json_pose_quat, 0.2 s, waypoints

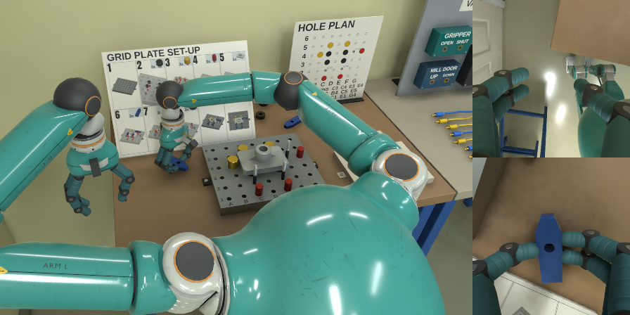R 555 61 11, 0 -1 -100, -38 92 -1, 20, tips 0 -21 129, 12 17 130, -12 17 130. L 340 299 187, 0 0 -100, -10 -99 0, 54, tips 0 36 145, 12 -34 146, -12 -35 146. Base. Camera -269 360 787, 65 -39 -65, -49 -87 3
{"right": {"position": [0.555, 0.061, 0.011], "rotation": [0.001, 0.195, -0.981, 0.007], "gripper": 0.020, "thumb": [0.000, -0.021, 0.129], "index": [0.012, 0.017, 0.130], "middle": [-0.012, 0.017, 0.130]}, "left": {"position": [0.340, 0.299, 0.187], "rotation": [0.001, -0.999, 0.050, -0.002], "gripper": 0.054, "thumb": [0.000, 0.036, 0.145], "index": [0.012, -0.034, 0.146], "middle": [-0.012, -0.035, 0.146]}, "base": [0.000, 0.000, 0.000]}

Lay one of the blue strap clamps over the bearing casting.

{"right": {"position": [0.555, 0.061, 0.017], "gripper": 0.006, "thumb": [0.000, -0.010, 0.124], "index": [0.012, 0.007, 0.126], "middle": [-0.012, 0.007, 0.126]}, "left": {"position": [0.339, 0.299, 0.187], "thumb": [0.000, 0.037, 0.145], "middle": [-0.012, -0.036, 0.146]}}
